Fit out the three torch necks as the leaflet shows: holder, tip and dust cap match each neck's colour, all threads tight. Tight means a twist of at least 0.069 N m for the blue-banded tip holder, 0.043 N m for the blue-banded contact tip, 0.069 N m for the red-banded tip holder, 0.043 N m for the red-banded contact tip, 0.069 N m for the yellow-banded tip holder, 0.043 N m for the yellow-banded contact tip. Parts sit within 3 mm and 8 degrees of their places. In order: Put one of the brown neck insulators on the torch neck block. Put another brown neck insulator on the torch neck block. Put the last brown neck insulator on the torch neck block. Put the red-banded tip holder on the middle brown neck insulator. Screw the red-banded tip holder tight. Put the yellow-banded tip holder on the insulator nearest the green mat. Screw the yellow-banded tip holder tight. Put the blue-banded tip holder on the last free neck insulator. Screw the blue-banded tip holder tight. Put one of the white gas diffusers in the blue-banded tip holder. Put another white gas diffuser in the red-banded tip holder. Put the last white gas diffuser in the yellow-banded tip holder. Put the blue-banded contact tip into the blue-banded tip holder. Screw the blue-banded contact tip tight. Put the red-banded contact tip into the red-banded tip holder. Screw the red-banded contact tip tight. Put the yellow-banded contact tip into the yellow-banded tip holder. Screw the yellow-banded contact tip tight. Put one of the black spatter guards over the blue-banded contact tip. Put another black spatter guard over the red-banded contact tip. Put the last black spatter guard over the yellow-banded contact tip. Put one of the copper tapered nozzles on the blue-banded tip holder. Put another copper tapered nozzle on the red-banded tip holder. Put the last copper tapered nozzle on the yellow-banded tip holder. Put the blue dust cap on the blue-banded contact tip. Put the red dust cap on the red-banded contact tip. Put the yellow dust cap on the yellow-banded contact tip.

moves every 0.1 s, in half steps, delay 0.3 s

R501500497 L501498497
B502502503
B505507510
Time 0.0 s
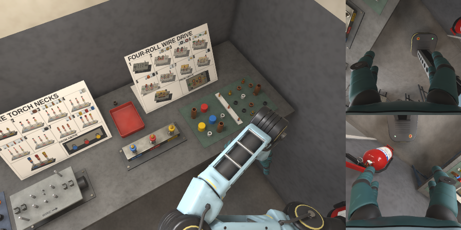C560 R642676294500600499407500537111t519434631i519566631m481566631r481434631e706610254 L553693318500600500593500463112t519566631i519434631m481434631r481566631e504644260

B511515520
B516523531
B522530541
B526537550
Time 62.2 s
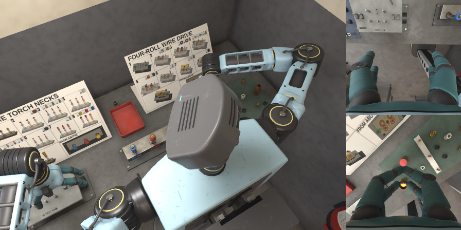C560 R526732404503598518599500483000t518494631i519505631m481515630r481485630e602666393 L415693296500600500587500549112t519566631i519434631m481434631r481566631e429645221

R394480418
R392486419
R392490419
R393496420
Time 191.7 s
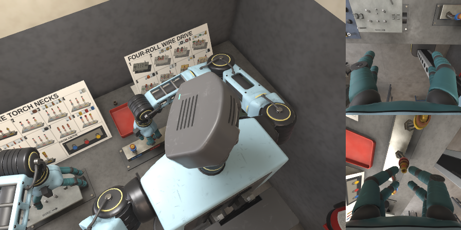C560 R472737358500600500577500436014t519486631i519516631m481516631r481485631e540678393 L415693296501600500587499549112t519566631i519434631m481434631r481566631e429643221

Rt500501500i500496500m500496500r500505500
Rt500499500i500501500m500496500r500505500
Ri500501500m500496500r500505500
Rm500496500
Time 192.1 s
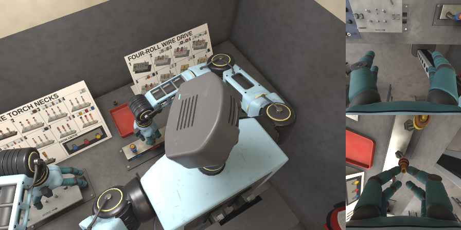C560 R472737358500600500577500436008t519489631i519513631m481511631r481491631e540678393 L415693296501600500587499549112t519566631i519434631m481434631r481566631e429643221

Rm500496500
Rt500502499i500498499m500499499r500502499
Rt500512495i500483493m500484492r500517491
Rt500521489i500469482m500471481r500531479
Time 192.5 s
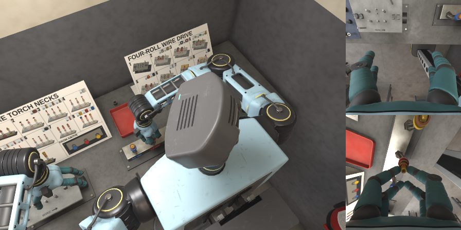C560 R472737358500600500577500436009t519488631i519514631m481508631r481494632e540678393 L415693296501600500587499549112t519566631i519434631m481434631r481566631e429643221

Rt500526484i500462473m500463471r500537469
Rm500464472r500536470
hold
Ri500464474
Rt500523486
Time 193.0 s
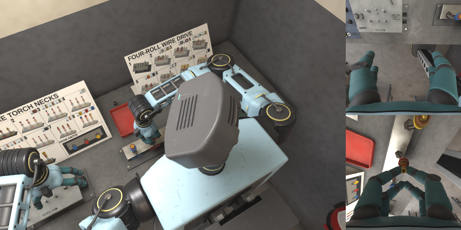C560 R472737358500600500577500436003t518491630i519511630m481506630r481497630e540678393 L415693296501600500587499549112t519566631i519434631m481434631r481566631e429643221

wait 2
R503498503502506499500
R502498504502512499500
R502496504500516500500
R502496504500518500500
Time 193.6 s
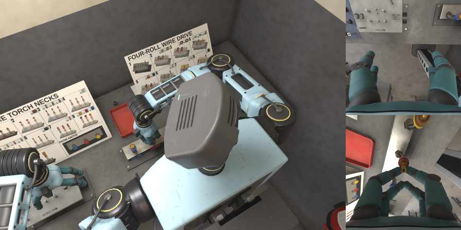C560 R472737358500600500576500435002t518492629i519511630m481506630r481497630e540678393 L415693296501600500587499549112t519566631i519434631m481434631r481566631e429643221

R502496505500520500500
R502498505502520499500
R502498505502520499500
R502496505500518500500
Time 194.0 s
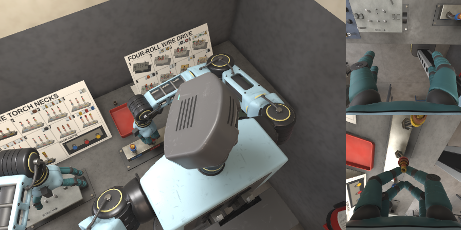C560 R471737358500600500571500429002t518492629i519510630m481506630r481497630e540678393 L415693296501600500587499549112t519566631i519434631m481434631r481566631e429643221

R504496505500514500500
hold
hold
hold
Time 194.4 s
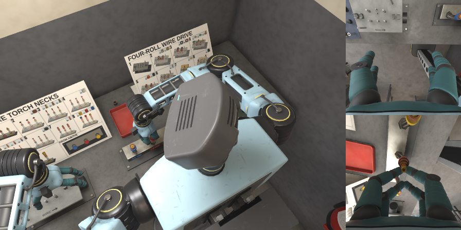C560 R471737359501600500563499423001t518492629i519510630m481506630r481497630e540679393 L415693296501600500587499549112t519566631i519434631m481434631r481566631e429643221

hold
R504498500500500500500
Rt502522487i499464473
hold
Ri499464473
Rt500514493i499477487m500476486r500524485
Rt499502499i500497499m500496498r500504498
Rt499492503i500510503m500502500r500498500
